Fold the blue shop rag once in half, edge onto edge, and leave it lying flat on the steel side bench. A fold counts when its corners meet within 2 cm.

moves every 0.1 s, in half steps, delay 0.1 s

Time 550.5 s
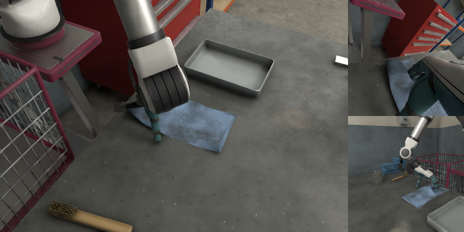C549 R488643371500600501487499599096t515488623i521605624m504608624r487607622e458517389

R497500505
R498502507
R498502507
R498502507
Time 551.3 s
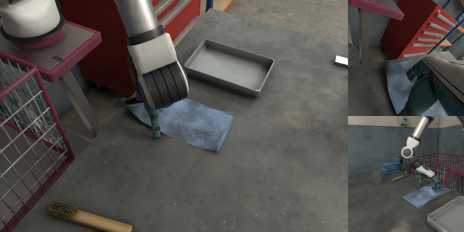C549 R487643374500600501487499599096t515488623i521605624m504604626r487607622e457516390

R497502502m500502500
Rm500502500
hold
R497500500
hold
R498494501500500500500
R496482508498500501500
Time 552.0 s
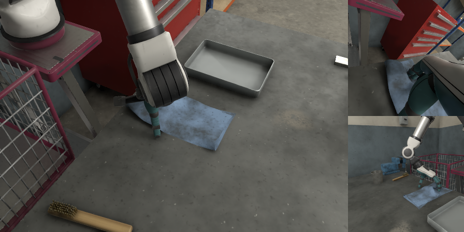C549 R487643375500600501487499599096t515488623i521605624m504607625r487607622e457516391

R495464517497500500500
R486440521497504500500
R478420517500508500500
R465414510500520500500
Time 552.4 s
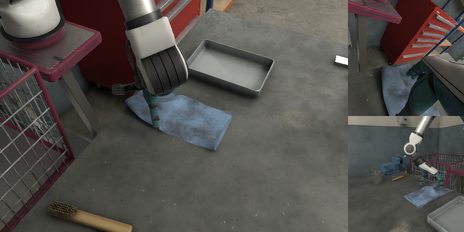C549 R486636378500600500488500599096t515488623i521605624m504607626r487607622e454510395

R460422501500530500500m500499500
R458434492500534500500
R463450489500530500500
R467464488500526500500
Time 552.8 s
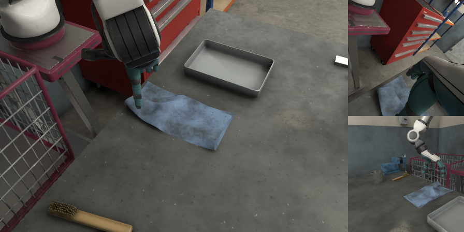C549 R478619378500600499509501600096t515488623i521605624m504606626r488607622e440498403

R474476487500520500500
R484486492
R492494496500504500500
hold
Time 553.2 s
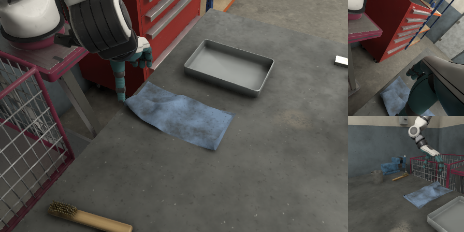C549 R474616376500600499520501598096t515488623i521605624m504606626r488607622e436496404

R499498498
R500498500t500505501i500495501m500494500r500494500
R502504503502496499500t500512501i500488501m500488500r500488500
R507514505503492500500t500515501i500489500m500489500r500489500
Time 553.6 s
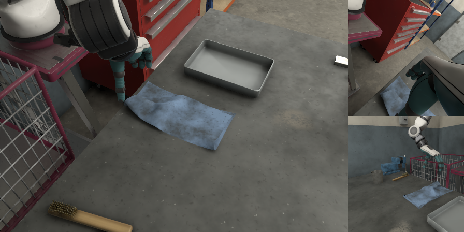C549 R475616376500600499520501598096t515491624i521601626m504602626r488603622e436496404

R512522508504488499500t500513500i500492499m500489500r500489500
R515524509504488499500t500512500i500491499m500488500r500489500
R515526509504488499500t500513500i500488500m500488500r500489500
R515528509503490500500t500513500i500488500m500488500r500489500
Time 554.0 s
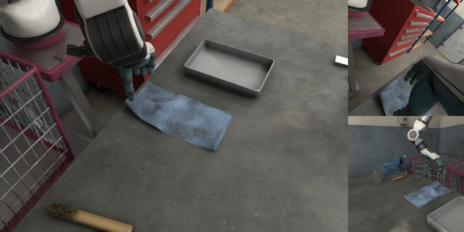C549 R478621378500600502512498599063t515509624i521586625m504586626r488587622e440499401

R513528510502492499500t500502500i500499500m500499500r500493500
R513528510502494499500t501511498i500494499m500496499r500493500
R512528508502496499500t500502500i500495500m500495500r500495500
R515528509502496499500t500502500m500495500
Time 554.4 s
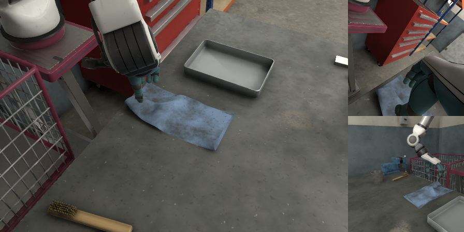C549 R481627381500600504507496600043t516520624i521577625m504579625r488577622e445502398

R513528510t500503500i500498500m500499500
R513528510t501515497i500493499m500497499
R512530508t499499500i501500500m500499500
R509528505t499494501i500502500
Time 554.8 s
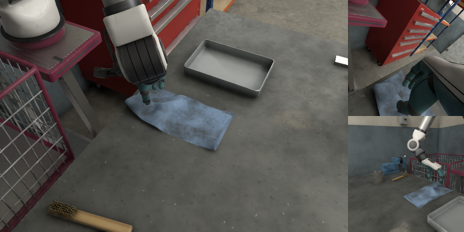C549 R484634383500600504506496600029t516528623i521571625m504574625r488575622e450507395

R502528503
R498528501
R497522500
R497516500
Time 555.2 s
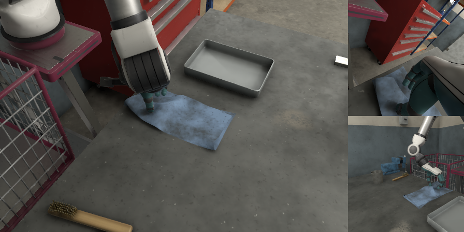C549 R485640383500600504505496600040t515520624i521574625m504575625r488575622e452510394

R497508500
hold
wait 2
R499498498
R499500498
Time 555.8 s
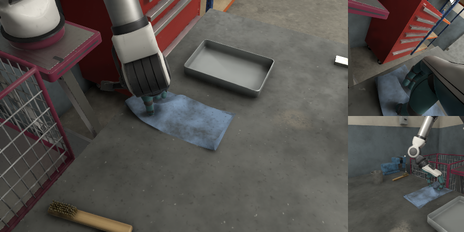C549 R485642383500600504506496600040t515520624i521574625m504575625r488575622e453512392

hold
R497502500
hold
R497502500
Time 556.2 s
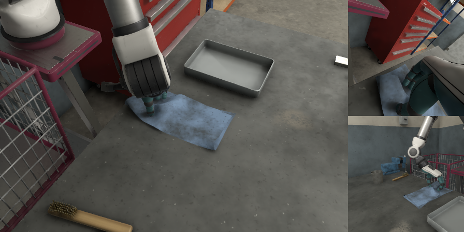C549 R485642383500600504506496600040t515520624i521574625m504575625r488575622e454512392

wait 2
Rt501499500
R497502500500500500500
R498502501497500500500t501498501
hold
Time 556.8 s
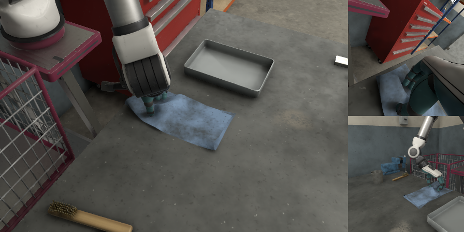C549 R485642383500600503506497600039t515520624i521574625m504575625r488575622e454512392

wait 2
Rt500498500
R497502500500500500500
R497500500497500500500
hold
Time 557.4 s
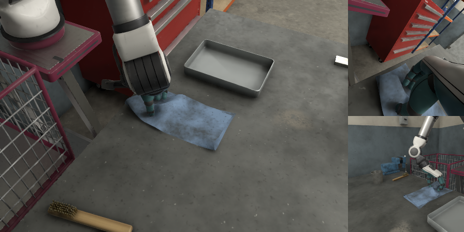C549 R485642383500600501506499600040t515520624i521574625m504574625r488575622e454511393

R497502500t500498500
Rt500498500
hold
Ri500500501
hold
Rt500491500i500507500m500507500r500507500
R497500502t500481500i500519500m500518500r500514500
R497500505t500479499i500521499m500520499r500513500
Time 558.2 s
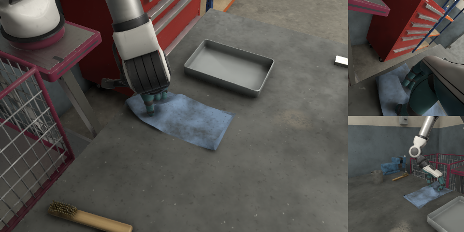C549 R485643383500600500506500600043t515517624i521575625m504575625r488577622e454511394

R498502507t500482499i501517499m500517500
R499500506t500496500i501509499m500509500
R498500507t500507501i500497501m500499501r500497500
R498500507500500500500t501519501i499488501m500491501
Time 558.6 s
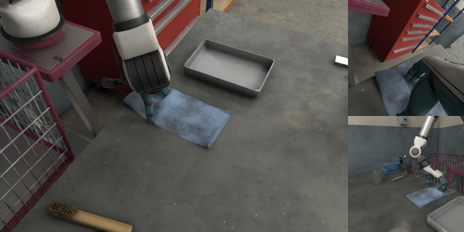C549 R485643384500600501506499600085t515496624i521597625m504596624r488589622e454511394

R498500507t501529499i499481501m500488500
R498502507t502532496i500480499m500488499
R498502507t501521496i500485498m500489499r500494500
R497502505t500508498i500487499m500489500r500487500
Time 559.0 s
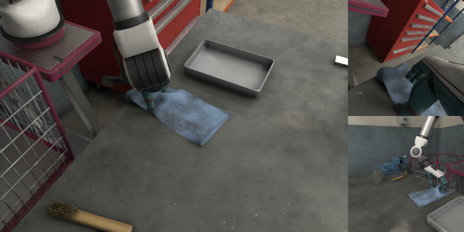C549 R485643386500600501506499600042t516526624i521581626m504584624r488586622e454511394

Rt499498500m500491500r500486500
R497500500t499495501i500497500m500494500r500489499
Rt499495501i500499500m500496500r500492499
Rt500495502m500498501
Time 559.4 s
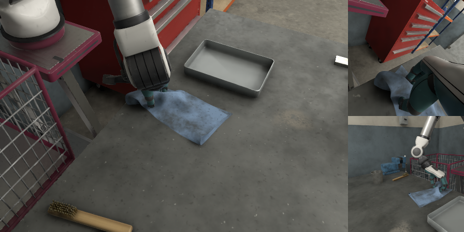C549 R485643387500600501506499600025t516531622i521569624m504572624r488571622e454510395

Rt500496502i500501501
Rt500497501r500498500
Rm500498500
Ri501500500r500498500
hold
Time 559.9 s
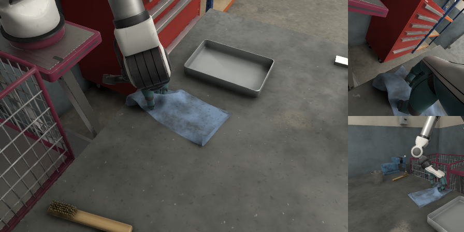C549 R485643387500600501506499600028t515526624i521569625m504570625r488565621e454510395

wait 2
R497500500500500500500t500496501i500503501m500501501r500502501
R497500500503500500500t500490501i500509501m500508501r500511501
Rt500484501i500515501m500514501r500518500
Rt500485500i500514500m500514500r500514500
R497500500t500486500i500511500m500511500r500511499
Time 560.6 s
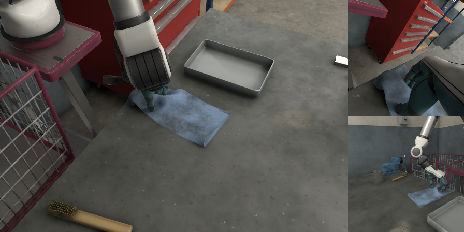C549 R485642387500600502506498600053t515514625i521582626m504582626r488580622e454510394

Rt500490499i499507499m500507499
Rt500493500i500501500r500503500
R496498498t500496500i500498500m500503500
hold
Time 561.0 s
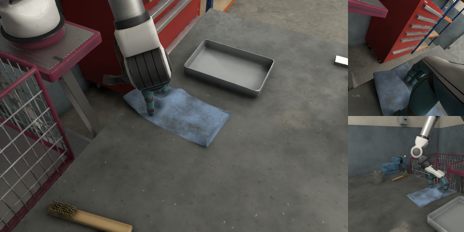C549 R485643387500600502506498600067t515506624i521587625m504588625r488586622e454511394

Rt500505500i500498500m500499500r500496500
Rt501513500i500495500m500496500
Rt501520499i500492500m500494500
Ri500492500m500494500r500497500
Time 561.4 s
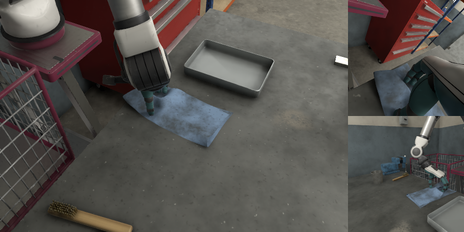C549 R485642387500600502506498600058t515512624i521583625m504586625r488582622e454510394

Rt500508499m500494500r500495500
Rt500503500i500495500m500494500r500492500
Rt500500501m500495500r500493500
Rm500496500r500494500
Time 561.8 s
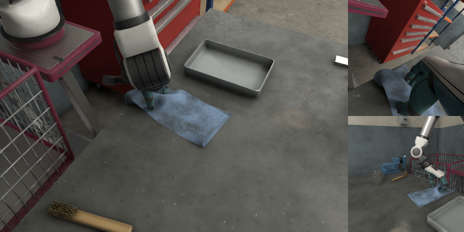C549 R485643387500600502506498600038t516524624i521575625m504579625r488576622e454511394

Rm500497500r500495500
Ri500498500m500497500r500496500
Rt499497500i500501500m500500501r500500501
Rt499485502i500513502m500512502r500514502
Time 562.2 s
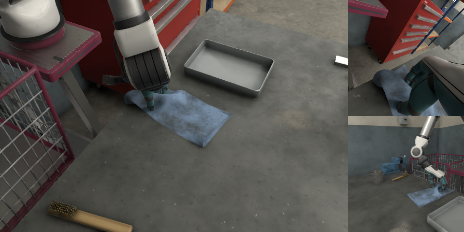C549 R485642387500600502506498600035t516524624i521573625m504575625r488570622e454510394

Rt500473501i500523501m500526501r500524503
Rt500470499i500525499m500524501r500530499
Rt501473495i500520496m500523497r500522497
Rt501479494i500510497m500516496r500513497
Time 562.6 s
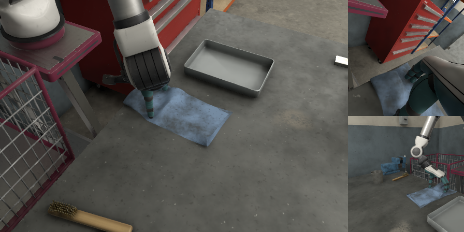C549 R485642387500600502506498600095t515492624i521602625m504602626r488602623e454510394

Rt500492498i500504499m500512497
Rt500501501m500501500
Rt500505502m500495502
hold
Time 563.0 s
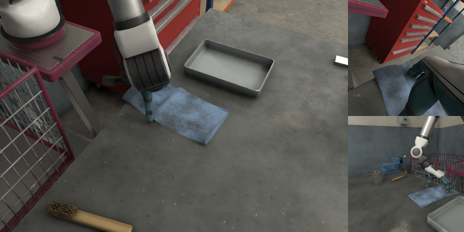C549 R485643387500600502506498600096t515486622i521606624m504610625r487607622e454511394

hold
R497498500
R499500498m500499500
hold
R497500500
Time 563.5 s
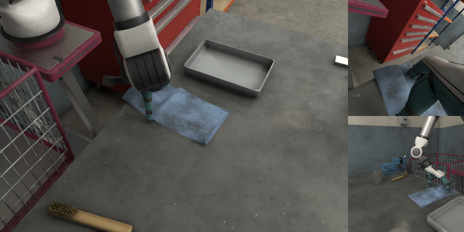C549 R485643387500600502506498600096t516487623i521606624m504607625r487607622e454511394

R497500500m500498500
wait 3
Rm500498501
hold
Rm500497501
hold
hold
R497480500
R497460500
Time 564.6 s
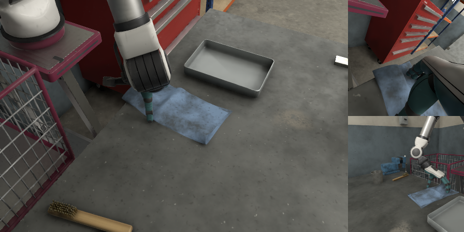C549 R485643387500600503506497600096t516488623i521606624m504607625r487607622e454511394

R497434500
R493420498500504500500m500501500
R483416495498514501500
R472422494498524501500
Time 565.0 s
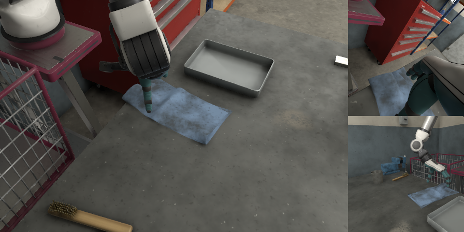C549 R485632387500600502506498600096t516488623i521606624m504605626r487607622e449504399

R467440493498530501500
R467456493498532501500
R468468492498530501500
R469474494497526500500
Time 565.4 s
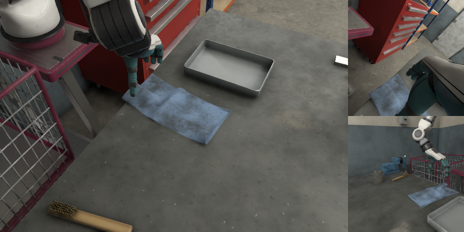C549 R479619386500600501525500597096t516488623i521606624m504606626r487607622e438496405

R475484494499520498500
R481490495500516500500
R488494497
R494496499500504500500
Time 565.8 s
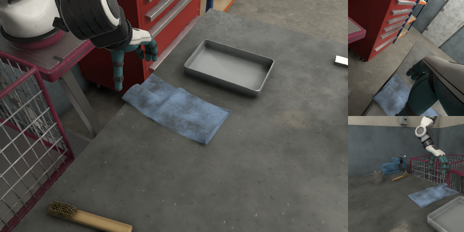C549 R474616384500600500540500591096t516488623i521606624m504606626r487607622e432492408

hold
hold
R501506504500492500500t499505501i500495501m500495499r500494500
R506516511500484500500t499512501i500488501m500489499r500488500
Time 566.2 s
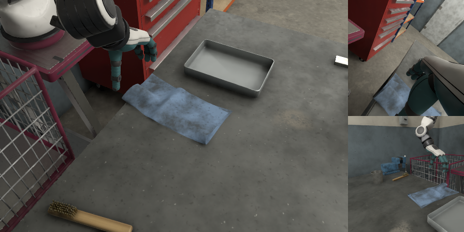C549 R474616384500600500542501591096t516488623i521605624m504605626r487607622e432492408

R511524514502480499500t500515501i500486501m500489500r500488500
R512528516502480499500t500513500i500488500m500487500r500488500
R511530517502482499500t500512500i500489500m500488500r500488500
R511532517502484499500t500506500i500491500m500489500r500489500
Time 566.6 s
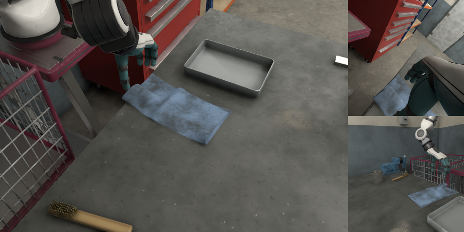C549 R476621387500600500531500595073t515503624i521590626m504592625r488593622e436494406

R510532515502488499500t500506500i500496500m500495500r500495500
R510532515500490500500t500503500m500499500r500497500
R511532517t500511500i500495500m500498500
R511532517t500503500i500498500
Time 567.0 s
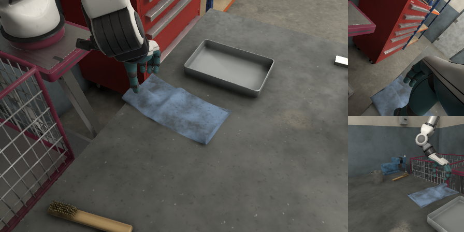C549 R479628390500600501522499598056t515511624i521582626m504583625r488583622e442498403

R508532514t501509499i500493499m500495499
R507532512t500496500i500501500m500499500
R503532508m500501500
R500532503
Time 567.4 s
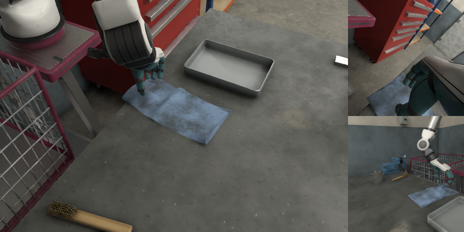C549 R481635394500600501521499598045t516519624i521577625m504579625r488582622e446502401

R497526500
R497520500i500501500
R497508500
R499502498
